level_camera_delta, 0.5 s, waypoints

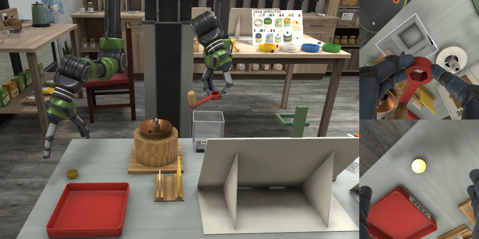R -348 487 842, 0 100 0, 53 0 85, 126, tips 0 -75 146, 12 74 147, -12 74 147. L 136 376 1024, -1 100 0, 75 1 -66, 22, tips 0 21 144, 12 -15 145, -12 -22 146. Base. Camera 1356, 1 43 90, 100 -1 0

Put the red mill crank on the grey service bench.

R500500500t500500500i500500500m500499500 L625554533501444499485t500477490i500509496m500528486 B500500500
